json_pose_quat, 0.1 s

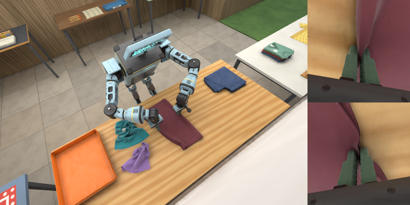R 568 -163 816, 1 6 -100, -1 -100 -6, 8. L 571 58 816, 0 -6 -100, -2 -100 6, 7. Base. Camera 1011 -374 1874, -51 25 -82, 53 84 -8
{"right": {"position": [0.568, -0.163, 0.816], "rotation": [0.032, -0.999, 0.004, -0.005], "gripper": 0.008}, "left": {"position": [0.571, 0.058, 0.816], "rotation": [0.032, 0.999, -0.008, 0.000], "gripper": 0.007}, "base": [0.000, 0.000, 0.000]}

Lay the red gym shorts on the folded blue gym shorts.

{"right": {"position": [0.567, -0.162, 0.814], "rotation": [0.030, -1.000, 0.004, -0.002], "gripper": 0.007}, "left": {"position": [0.571, 0.058, 0.815], "rotation": [0.030, 1.000, -0.008, -0.001], "gripper": 0.006}}
